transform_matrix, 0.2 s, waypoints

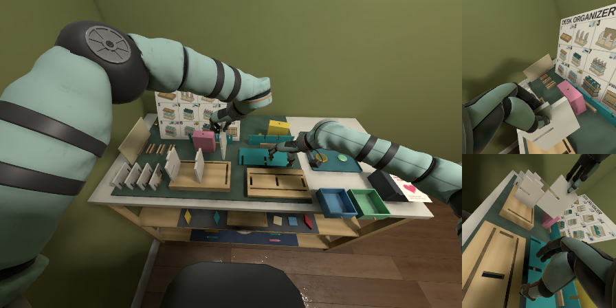R 509 -171 912, 0 0 -100, 50 87 1, 54, tips 12 6 104, 17 73 105, 3 73 105. L 560 52 1023, 26 0 -97, -1 -100 0, 3, tips 12 -31 104, 17 -46 106, 3 -47 105. Base. Camera 135 1 1380, 66 3 -75, 4 -100 -1
right matrix: -0.866 0.500 0.003 0.509 0.500 0.866 0.005 -0.171 0.000 0.005 -1.000 0.912; gripper: 0.054; thumb: 0.012 0.006 0.104; index: 0.017 0.073 0.105; middle: 0.003 0.073 0.105
left matrix: 0.965 -0.007 0.262 0.560 -0.006 -1.000 -0.003 0.052 0.262 0.002 -0.965 1.023; gripper: 0.003; thumb: 0.012 -0.031 0.104; index: 0.017 -0.046 0.106; middle: 0.003 -0.047 0.105
base: 0.000 0.000 0.000

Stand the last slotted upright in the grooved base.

right matrix: -0.866 0.500 0.003 0.509 0.500 0.866 0.004 -0.171 -0.001 0.005 -1.000 0.912; thumb: 0.013 0.006 0.104; index: 0.018 0.072 0.105; middle: 0.003 0.072 0.105
left matrix: 0.966 -0.007 0.257 0.527 -0.005 -1.000 -0.007 0.040 0.257 0.005 -0.966 1.006; gripper: 0.000; thumb: 0.015 -0.045 0.098; index: 0.017 -0.035 0.101; middle: 0.003 -0.042 0.103
